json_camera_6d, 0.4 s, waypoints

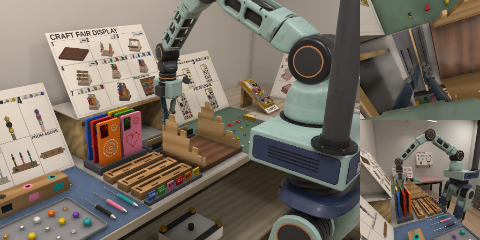R -45 22 1418, 0 94 35, 74 23 -64, 12. Base. Camera 575, 0 -94 -34
{"arm": {"position": [-0.045, 0.022, 1.418], "rotation": [0.677, -0.254, 0.690, 0.736, 0.234, -0.636], "gripper": 0.012}, "base": [0.000, 0.000, 0.000]}

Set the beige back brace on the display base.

{"arm": {"position": [-0.045, 0.050, 1.429], "rotation": [0.677, -0.254, 0.691, 0.736, 0.234, -0.635], "gripper": 0.012}, "base": [0.000, 0.000, 0.000]}
